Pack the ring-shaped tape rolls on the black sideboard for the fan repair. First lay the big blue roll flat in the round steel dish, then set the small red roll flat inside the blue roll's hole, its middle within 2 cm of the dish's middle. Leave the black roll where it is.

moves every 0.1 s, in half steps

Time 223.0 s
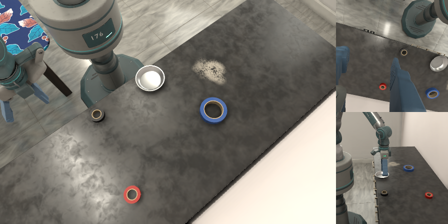C569 R407660318500600500578500562090e408536393

R499498503
hold
Re500496493
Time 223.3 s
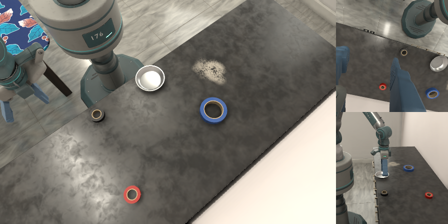C569 R407660318500600500578500562090e408536393

R502498503e500492488
Re502486485
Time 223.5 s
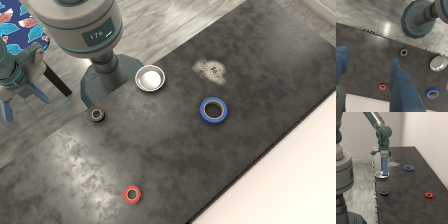C569 R407660318500600500578500562090e408535392

Re500484481
Re501480478
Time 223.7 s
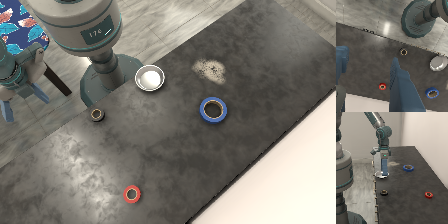C569 R407660318500600500578500562090e408533390

Re500478474
R499498503e500476474
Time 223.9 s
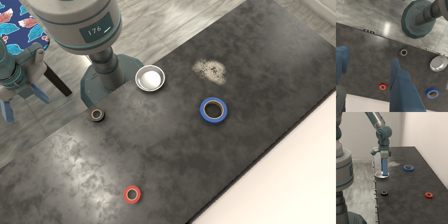C569 R407660318500600500578500562090e408530388

Re499476472
Re499478472
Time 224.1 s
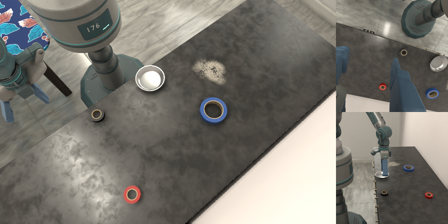C569 R407660318500600500578500562090e408528385

Re500478474
Re501480476
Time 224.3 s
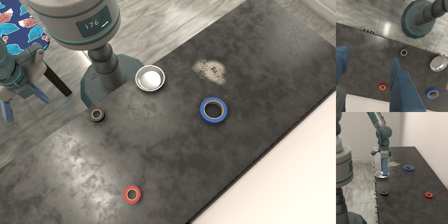C569 R407660318500600500578500562090e408525383

Re500482477
R500496504e502484480
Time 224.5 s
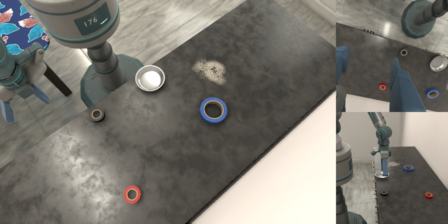C569 R407660318500600500578500562090e408523380

Re501488483
R499494503
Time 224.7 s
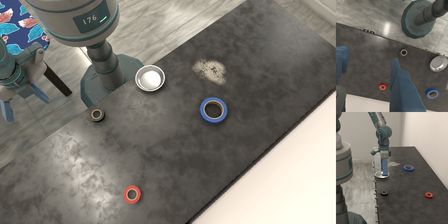C569 R407660319500600500578500562090e408522379

Re500496493
hold
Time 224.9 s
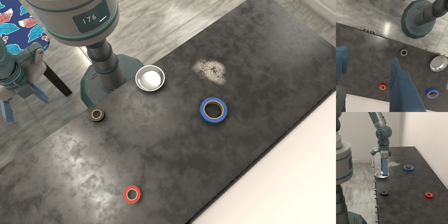C569 R407660318500600500578500562090e408521378

hold
hold
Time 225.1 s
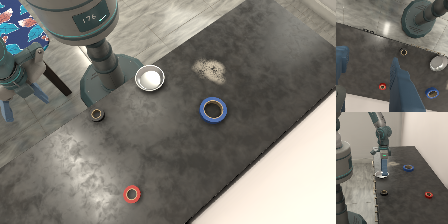C569 R407660318500600500578500562090e408521378

hold
R527506509497498499500
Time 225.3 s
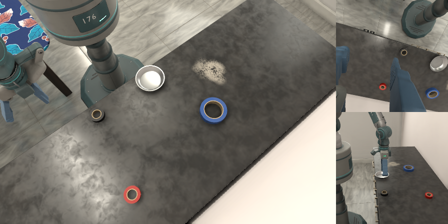C569 R407660318500600500578500562090e408521378

R554514515493494500493
R580522518490492499500
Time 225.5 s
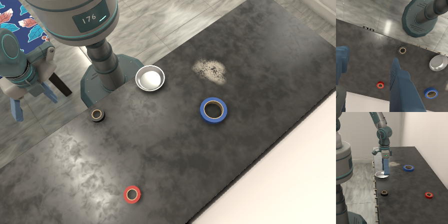C569 R415663320500600497576502564089e411521378

R594526522490490499489
R600530525489490497500
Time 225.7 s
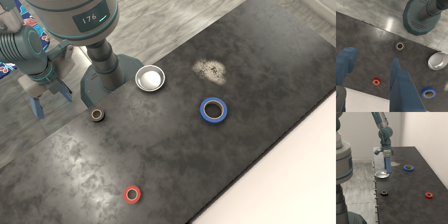C569 R425666322500600493574504567079e416521378

R602530523490490495496
R601530526490490495500
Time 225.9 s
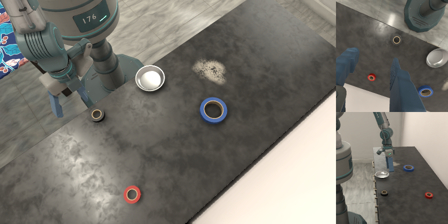C569 R436670324502599490572506570075e422522377

R603530525490488495496
R603528525490488492500
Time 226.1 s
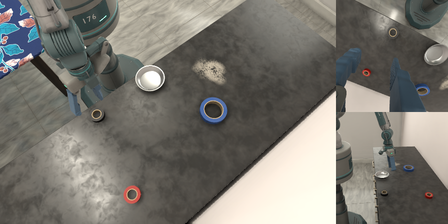C569 R447673326504599486568507573071e429524377

R602528523490490492496
R602530523490490492500
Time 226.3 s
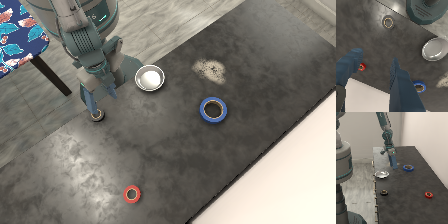C569 R458677328507598483566508575067e436526377

R605530524492490491495
R603530525492492491500
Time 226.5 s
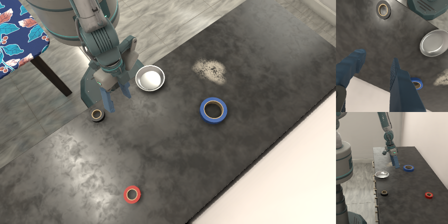C569 R469680331510598481563509577062e442529377

R603528525495492492496
R606528526493492488500
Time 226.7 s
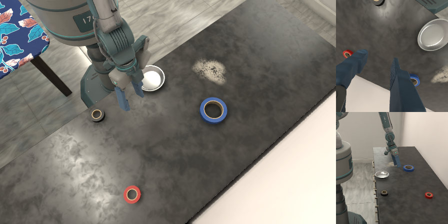C569 R480683333513597479561508579058e449532378

R607530525490492487496
R607530525490492487500
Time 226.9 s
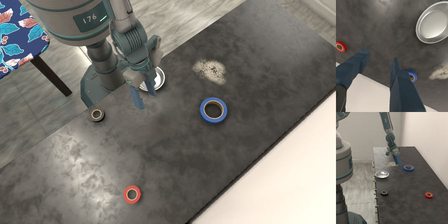C569 R491687335518595476559509580054e456536379

R609528526493494488496
R607528528495494489500
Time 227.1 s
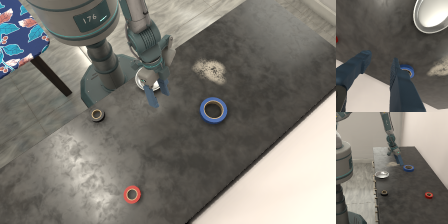C569 R503690337522594474558508581050e463540380

R606530526497494488496
R605530524497494488500
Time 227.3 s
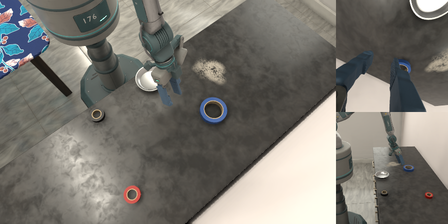C569 R514694340527593474556507582046e469545382

R603528525497494488497
R603528525497496488500
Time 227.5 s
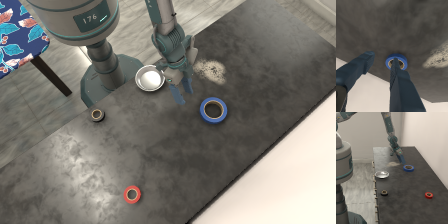C569 R525697342530591474555506583043e475550384

R605528524496496486497
R605528524498496485500
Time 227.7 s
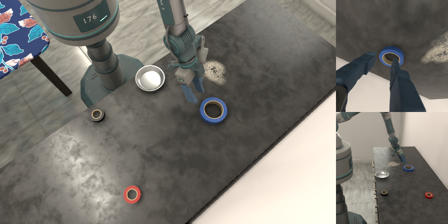C569 R536701345535590473554504584040e481555386

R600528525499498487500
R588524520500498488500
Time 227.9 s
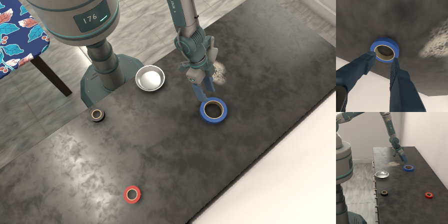C569 R547704347539588473554502584040e486561388

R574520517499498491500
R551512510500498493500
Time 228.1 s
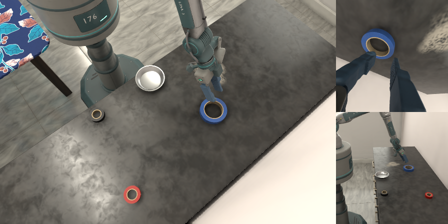C569 R555707349541587473553501585040e489565390

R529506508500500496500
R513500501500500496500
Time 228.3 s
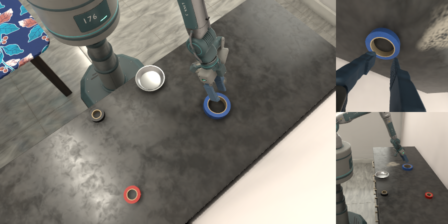C569 R557707349542587473553500585040e490567391

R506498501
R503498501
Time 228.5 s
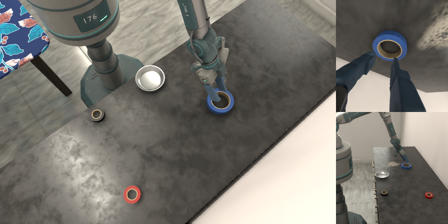C569 R558707349543586473553500585040e491568391

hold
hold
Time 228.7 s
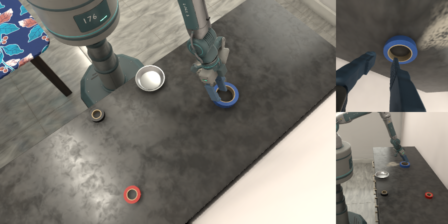C569 R558708349543586473553500585040e491568391

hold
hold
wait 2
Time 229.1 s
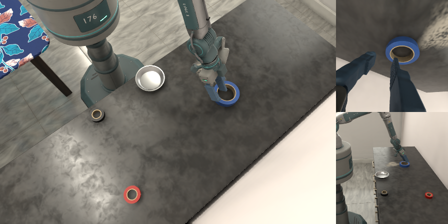C569 R558708349543586473553500585040e491568391

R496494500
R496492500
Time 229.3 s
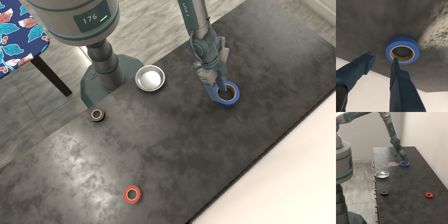C569 R558707349543586473553500585040e491568391

hold
hold
hold
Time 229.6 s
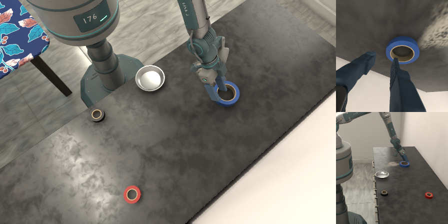C569 R558707349543586473553500585040e491568391

R512498519499496498500
R526498538499492498500
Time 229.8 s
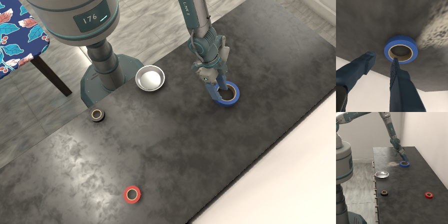C569 R560707351544586474551500586040e491568392

R541496557499490498500
R548496565499488498500
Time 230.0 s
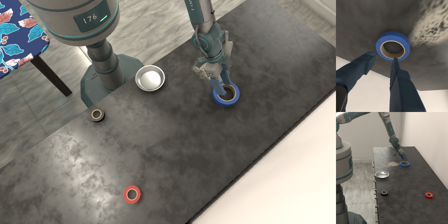C569 R563707356545586475549500587040e493568395

R543496561499488498500
R531496546499490498500
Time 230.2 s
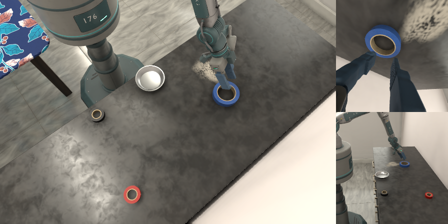C569 R569707364546585477544500590040e496569399

R521496529
R511496517501496497500
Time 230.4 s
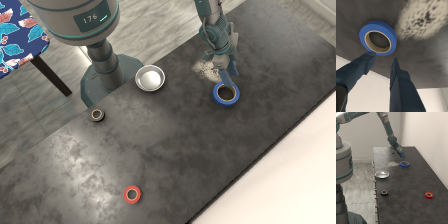C569 R571707366547585477543500590040e497569401

R504496510
R501496506
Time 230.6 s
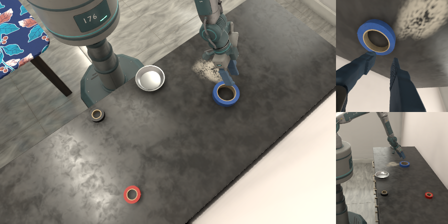C569 R572707367548585478542500591040e497570402

hold
hold
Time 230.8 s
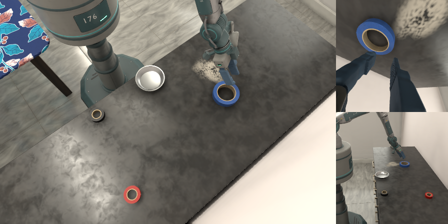C569 R572707367548585478542500591040e497570402

hold
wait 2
R502514499
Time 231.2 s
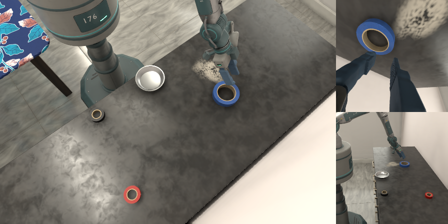C569 R572707367548585478542500591040e497570402

R507530496
R508542495
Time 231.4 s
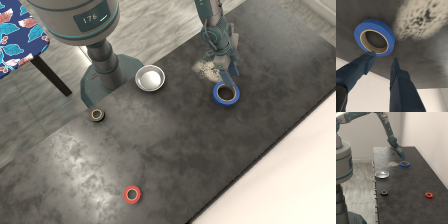C569 R573709367548585478542500591040e498573401

R508540495
R503534498
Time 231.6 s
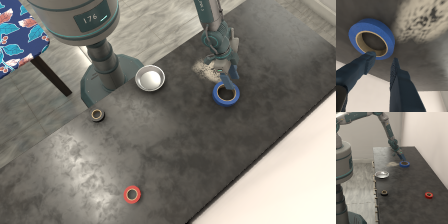C569 R574715366548585478542500591040e499578401

R501528497
R497524499
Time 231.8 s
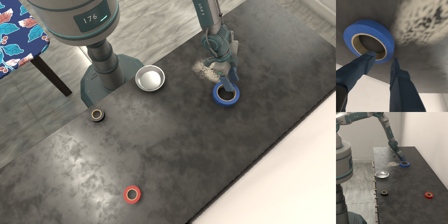C569 R575719366548585478542500591040e500581401

R498520501
R498512501
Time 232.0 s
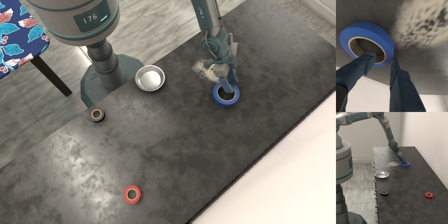C569 R575721366548585478542500591040e500584400

hold
hold
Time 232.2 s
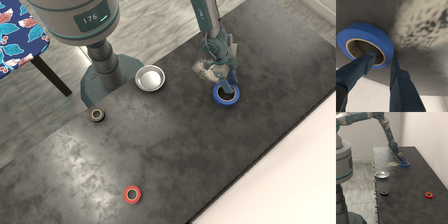C569 R575722366548585478542500591040e500585400

R498494501500500500460
R498496501
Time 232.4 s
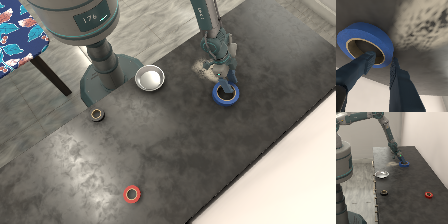C569 R575722366548585478542500591040e500584400

hold
hold
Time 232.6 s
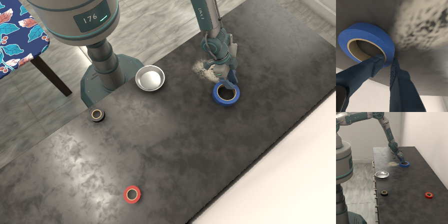C569 R575722366548585478542500591016e500585400

hold
hold
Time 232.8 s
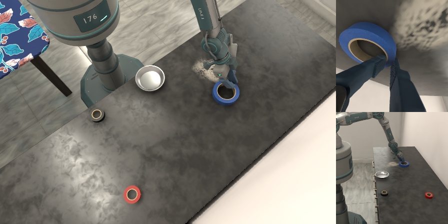C569 R575722366548585478542500591015e500585400

R496492500
R496478500
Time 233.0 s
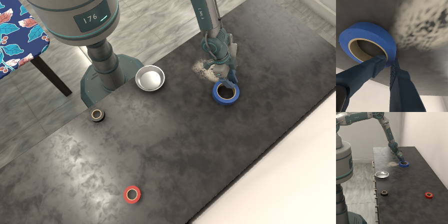C569 R574722366548585478542500591015e500584400

R496462500
R491450501
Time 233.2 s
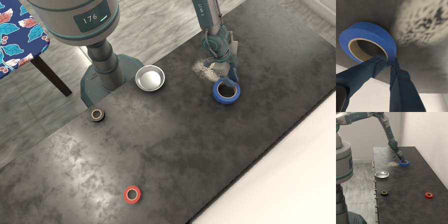C569 R574717366548585478542500591015e499581401

R487446501
R486454500
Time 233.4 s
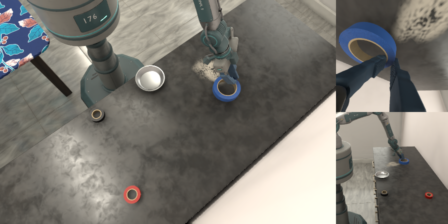C569 R573712366548585478542500591015e498576401

R488468500
R493482500
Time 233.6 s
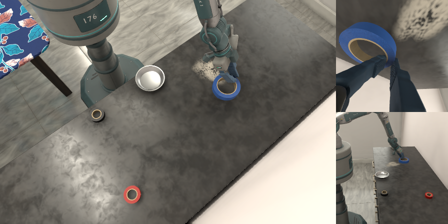C569 R572709366548585478542500591015e497572401

hold
hold
hold
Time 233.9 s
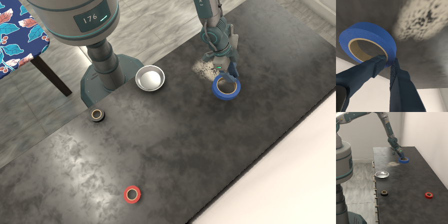C569 R572709366548585478542500591015e497572401

R471492506499502498500
R441486511499504498500
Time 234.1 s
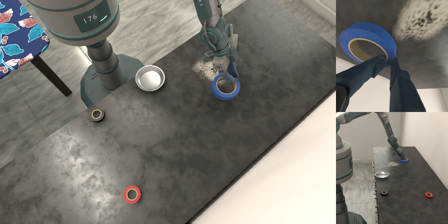C569 R570709366548585478542500591015e497570401

R414482516500504500500
R397484517501506502500
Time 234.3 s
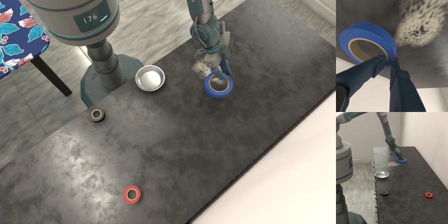C569 R562707368548585477544500590015e495566401

R390486520501506502500
R388488521500506500500
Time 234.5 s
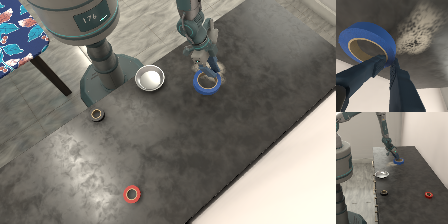C569 R550706370547585476546499589015e492561400

R388490521500508500500
R388492521500508500500
